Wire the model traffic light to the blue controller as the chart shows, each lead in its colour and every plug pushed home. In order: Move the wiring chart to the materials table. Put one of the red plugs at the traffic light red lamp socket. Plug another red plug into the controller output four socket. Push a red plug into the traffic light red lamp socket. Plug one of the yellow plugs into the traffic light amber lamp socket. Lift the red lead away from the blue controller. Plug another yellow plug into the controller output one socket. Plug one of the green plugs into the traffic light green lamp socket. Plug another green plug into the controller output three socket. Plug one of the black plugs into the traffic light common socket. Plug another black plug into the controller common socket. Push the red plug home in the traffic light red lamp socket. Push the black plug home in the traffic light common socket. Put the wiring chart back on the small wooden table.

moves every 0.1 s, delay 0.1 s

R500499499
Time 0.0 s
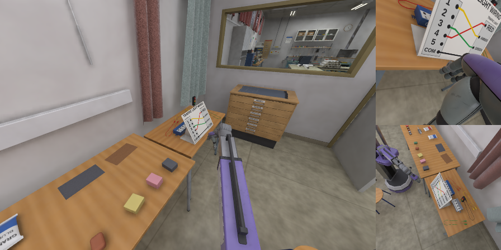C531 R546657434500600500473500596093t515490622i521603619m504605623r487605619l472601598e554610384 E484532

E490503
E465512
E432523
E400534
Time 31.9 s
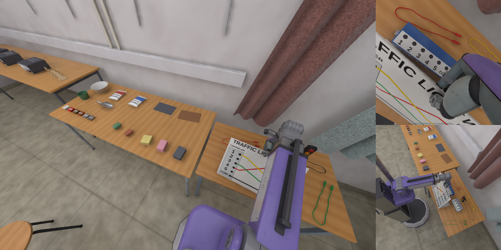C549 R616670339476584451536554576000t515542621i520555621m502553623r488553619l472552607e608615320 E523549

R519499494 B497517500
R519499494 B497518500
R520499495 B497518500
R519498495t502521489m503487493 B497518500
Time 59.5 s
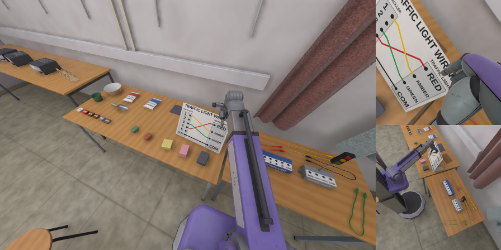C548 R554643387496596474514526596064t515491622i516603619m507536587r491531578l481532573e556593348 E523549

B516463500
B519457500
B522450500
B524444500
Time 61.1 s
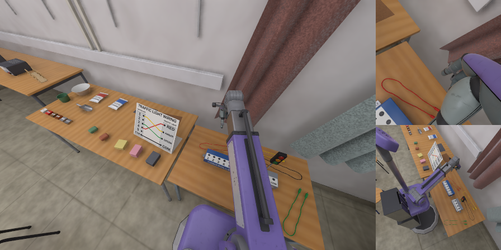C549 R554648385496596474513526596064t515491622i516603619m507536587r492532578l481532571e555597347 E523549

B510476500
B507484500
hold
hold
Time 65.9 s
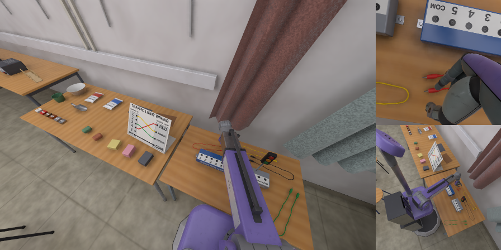C549 R582704380565565539456574450010t515527622i515568623m506536587r492531578l482532570e557646353 E523549

R501507497486488497500
R501508497485488497500
R501508497484489498500
R502508497483490498500
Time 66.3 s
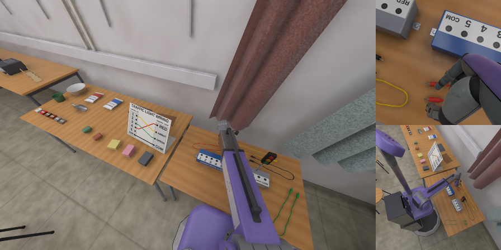C549 R582707379561570537469564430010t515527622i515568623m506536587r492531578l482532570e556650358 E523549

R502508496482491498500
R503509496482493498500
R503511496481494499500
R503513498481496499500
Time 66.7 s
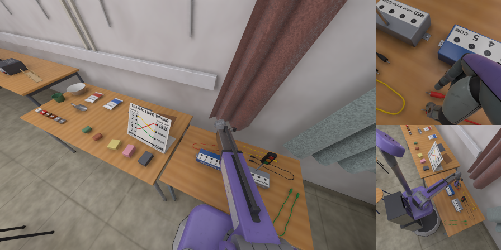C549 R582711378559576528480547414010t515527622i515568623m506536587r492531578l482532570e554655365 E523549

R503514499480497499500
R502514500480499498500
R502513501481500498500
R501511501484501498500
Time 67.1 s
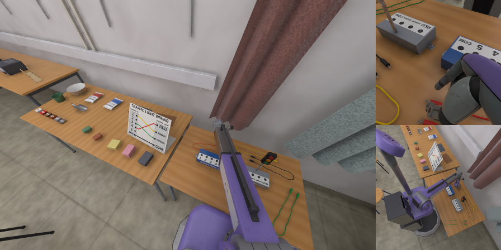C549 R583717377559580510485523404010t515527622i515568623m506536587r492531578l482532570e554665375 E523549

R501508500488501499500
R501504500493501500500
hold
hold
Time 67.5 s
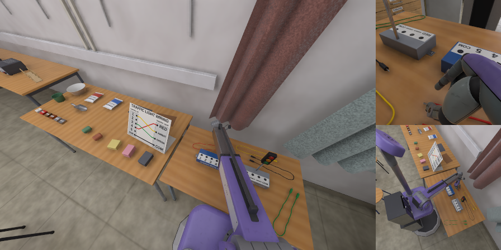C549 R583720377560580495484506401010t515527622i515568623m506536587r492531578l482532570e554673383 E523549

hold
R500501499
R500504500499499500500
R499508500498499500500
R498510501497499500500
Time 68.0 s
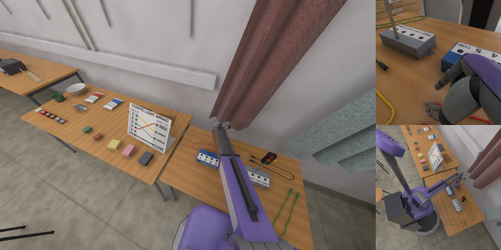C549 R583721377560580494484505401010t515527622i515568623m506536587r492531578l482532570e554674384 E523549

R499511501497499500500
R499511501
R500510500499499501500
R499507499
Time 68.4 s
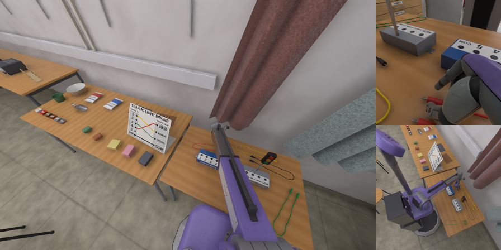C549 R583726377560579492486501401010t515527622i515568623m506536587r492531578l482532570e553679386 E523549

R500503499
hold
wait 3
R500500499
hold
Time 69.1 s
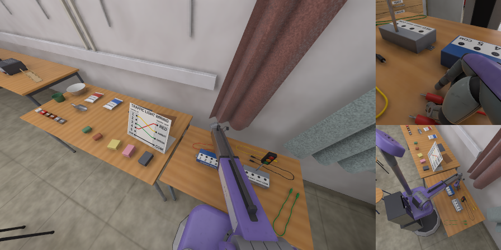C549 R582728378560580492486500401010t515527622i515568623m506536587r492531578l482532570e553680386 E523549

R500501499500499499500
R500501499
R500501499
R500501499
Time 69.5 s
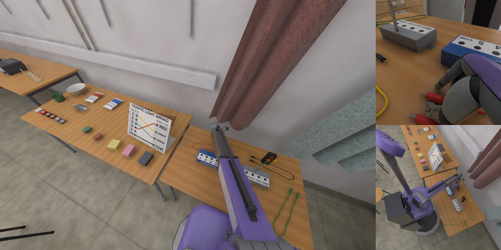C549 R582728378560579493487500401010t515527622i515568623m506536587r492531578l482532570e552681386 E523549

hold
R501501499
R501501499
hold
R501499499
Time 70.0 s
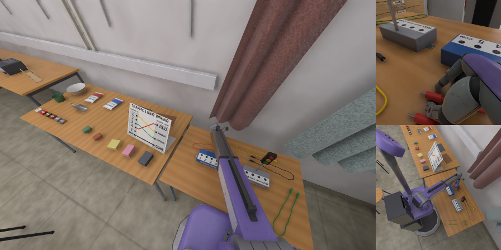C549 R582729378560579493487501401009t516527622i515568623m506536587r492531578l482532570e552682386 E523549

hold
hold
R500499499
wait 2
Rt500503500i501495499
R501499499t500505500i501494499
Ri500496499
Rt500504500i500501500
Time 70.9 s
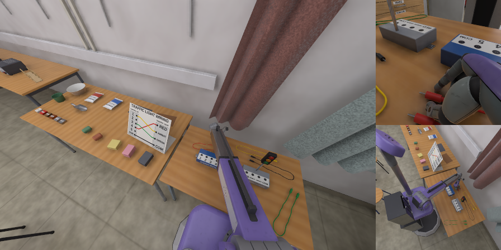C549 R582729378560579493487500401006t515529622i516564622m506536587r492531578l482532570e552682386 E523549

Rt499503500
Rt500503501i500503501
Rt500504500i499507501
Rt500504500
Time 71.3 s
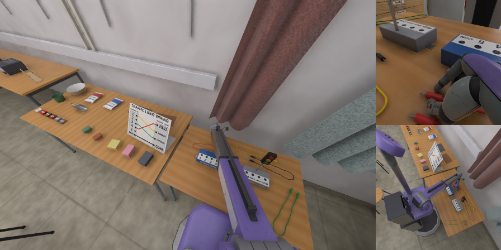C549 R582729378560579493487500401002t515533622i516565622m506536587r492531578l482532570e552682386 E523549

Rt499505500
hold
Rt499504500
Rt499505500
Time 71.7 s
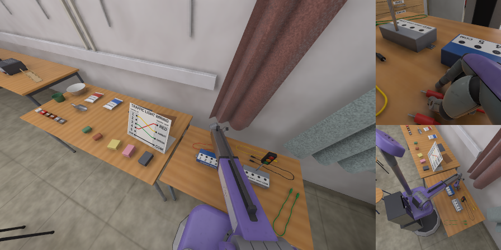C549 R582729378560579493487500401001t516538622i515571623m506536587r492531578l482532570e552682386 E523549

hold
Rt499505499
Rt500504497i501491499m500500499r500500499
Rt500509496i501486498m500498496r500499496l501500497
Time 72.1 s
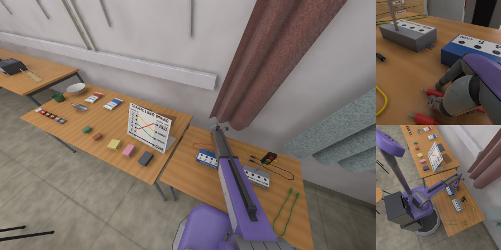C549 R582729378560579493487501401000t516540623i515571623m506537587r492531578l482532570e552681386 E523549

Rt500510495i501485497l502499496
Rt500508497i501492499m500498496r500499496
Rt500507497i501495499m501498496r500499496l502499496
Rt500508497m501498496r500499496l501499496
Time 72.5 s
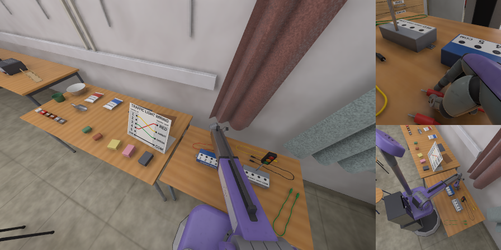C549 R582729378560579493487500401000t516541622i516563622m506536585r492531575l483531567e552682386 E523549

Ri501494499m500498496r500499496l501499496
Rt500509497m500498496r500499496l501500497
Ri501494499m500498496r500499496l501500497
Rt500510497m500498496r500499496
Ri500493499m500498496r500499496l500500498
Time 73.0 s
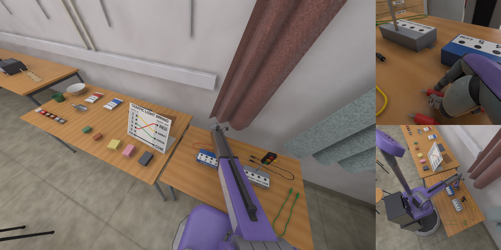C549 R582729378560579493487500401000t516541622i516564622m506535583r492529570l484530561e552682386 E523549

Rt500510496r500500496
Rt501514494i501489497m501499496l500501499
Rt502521490i503481495m501499496
Rt502522489i503479494m501499496r500500497l501501499
